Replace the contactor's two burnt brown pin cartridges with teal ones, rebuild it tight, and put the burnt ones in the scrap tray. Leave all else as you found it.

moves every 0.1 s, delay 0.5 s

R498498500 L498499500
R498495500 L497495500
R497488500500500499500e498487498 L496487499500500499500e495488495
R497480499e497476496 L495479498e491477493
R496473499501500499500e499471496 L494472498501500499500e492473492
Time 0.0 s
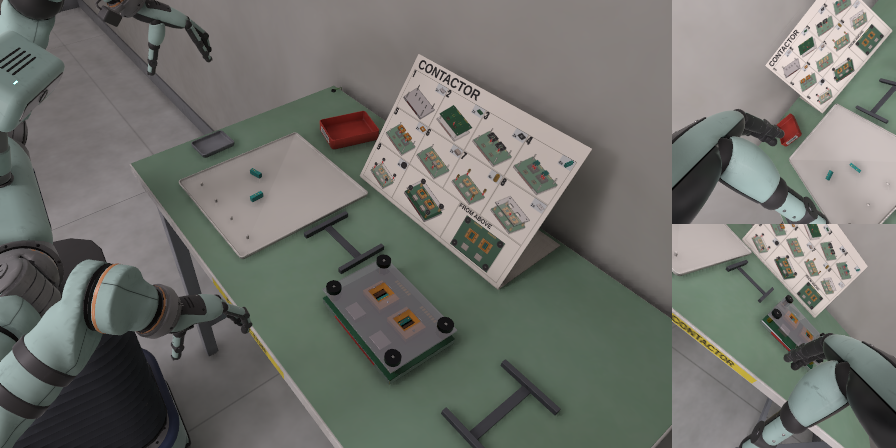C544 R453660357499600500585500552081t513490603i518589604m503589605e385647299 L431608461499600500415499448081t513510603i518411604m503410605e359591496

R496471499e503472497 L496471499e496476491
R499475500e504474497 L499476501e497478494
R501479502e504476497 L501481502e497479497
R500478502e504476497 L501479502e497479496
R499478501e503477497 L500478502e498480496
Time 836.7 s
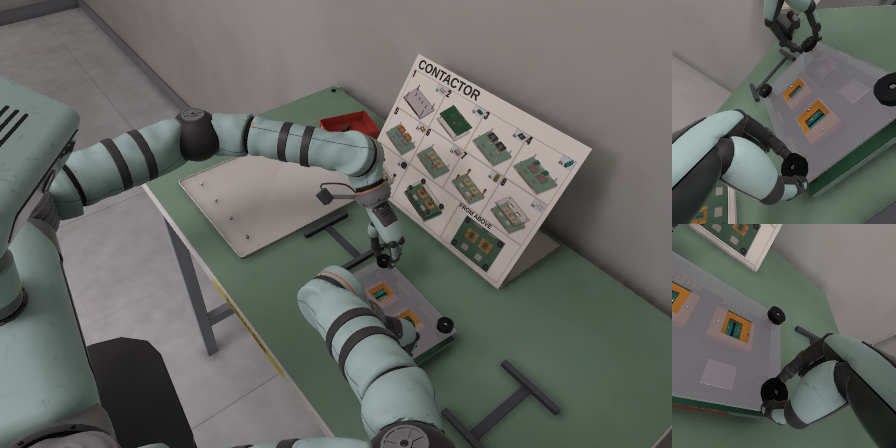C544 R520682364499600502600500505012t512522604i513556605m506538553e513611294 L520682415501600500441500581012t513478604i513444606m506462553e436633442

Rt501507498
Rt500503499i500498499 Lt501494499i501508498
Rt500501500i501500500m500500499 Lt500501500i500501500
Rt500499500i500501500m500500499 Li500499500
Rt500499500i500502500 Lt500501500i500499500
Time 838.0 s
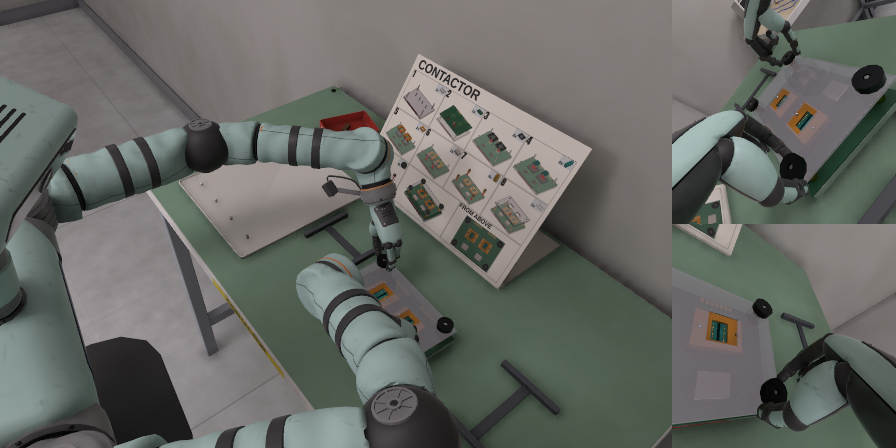C544 R521682364500600500599500489018t513518605i513560605m506538553e512609299 L520682415501600500454500589017t512481605i513440606m506462553e439635438

R498499499500494500500 L498498499500495500500m500500502
R498499499500485500500 L499498499500485500500
R499498499500475500500 L499498500500474500500e486489517
R499498500500465500500 L498498500500465500500
R499499499500459500500 L498497500500459500500
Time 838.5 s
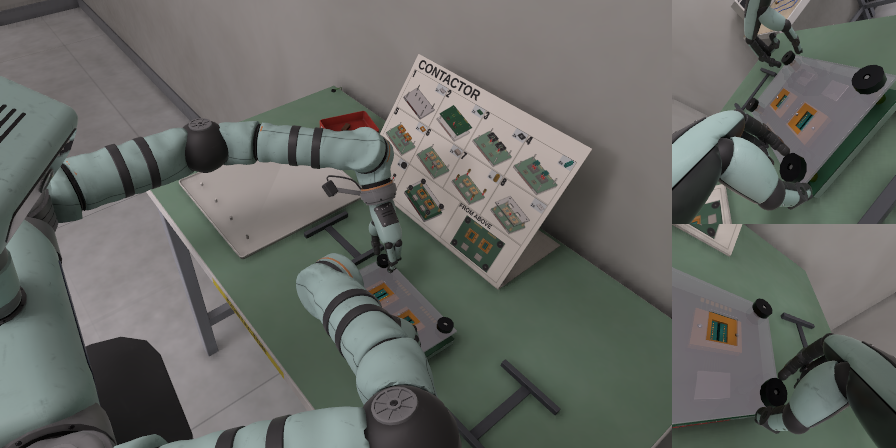C544 R520682364500600500599500489023t513515605i513563605m506537561e512609299 L520682415501600500454500589022t513485605i513436605m505464561e439635438

R499499499501457501500 L498497499500458500500
R499499499501457501500 L498498499500458500500
R499498499501457500500 L499498500500457500500
R499498499501457500500 L499498500500457499500
R499499500501457501500 L499498500500457499500
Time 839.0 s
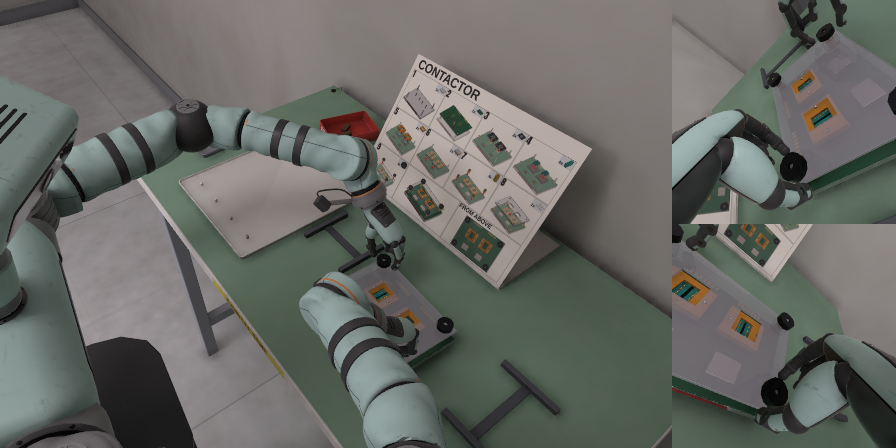C544 R520682364500600499594501534023t513515605i513563605m506536562e514614289 L520682415500600501420499559023t513485605i513436605m505463562e433629445

R500498500501458501500 L499498501500457500500e519485470
R500498501501458500500 L499499501501457500500e521488465
R500498501501458500500 L499498500501457500500e522493462
R499498501501457501500 L499498500501457501500
R498498501500457501500 L499498500501457501500
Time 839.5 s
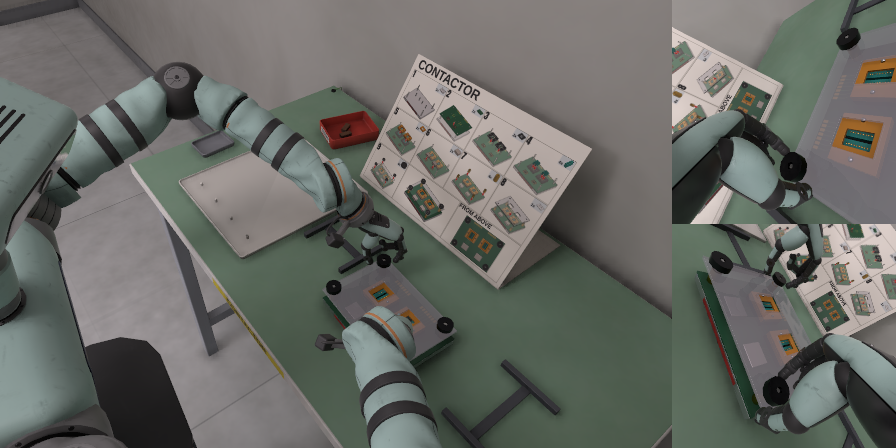C544 R520682363500600498539502592023t513515605i513563605m506536562e512618272 L520682415499600500402500482023t513485605i513436605m505463562e433609441

R498498501500457501500 L498498499501457500500
R498498502500463500500e505510530 L498498499500462500500
R498498502500472500500 L498498499500472501500
R498498501499483500500 L497499498500483501500
R498499500499493500500
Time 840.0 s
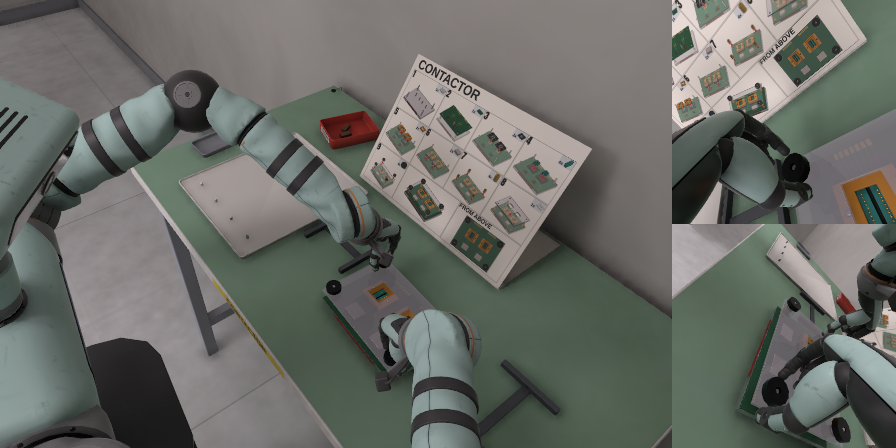C544 R521682364500600499460501592023t513515605i513563605m506536562e513624273 L520682416499600499445499416023t513485605i513436605m505463562e443603423

hold
R498498500
hold
hold
Rt500504500i500498501 Lt500497500i500502500
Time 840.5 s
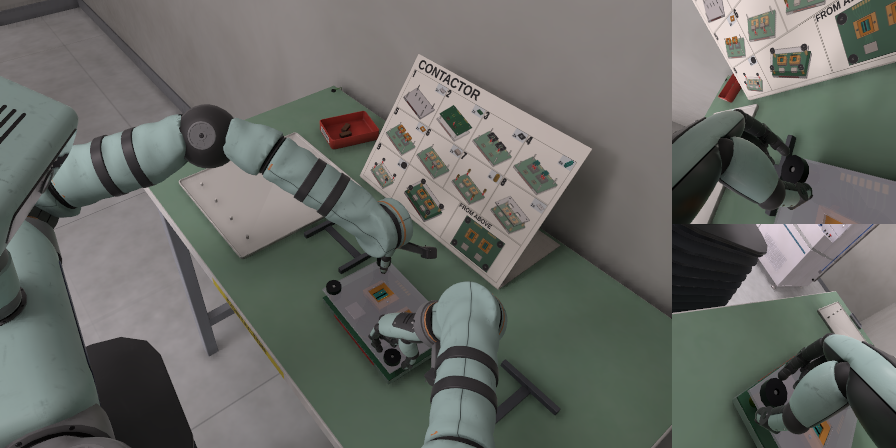C544 R521682364500600500419500559023t513515605i513563605m506536562e515630285 L520682416500600499495499400023t513485605i513436605m505463562e450609409

Rt500506500i500496501 L498498501t500495500i500504500
Ri500496500 Lt500495500
Rt500505500i500494500 Lt500495500i500504500
Rt499500500i500494500 Lt500501500i500504500
Rt500499500i500495500 Lt500501500
Rt500505499i500496499 Li500504500
Rt501511497i501492497m500500498 Li500504500
Rt501516496i501488496m500500497
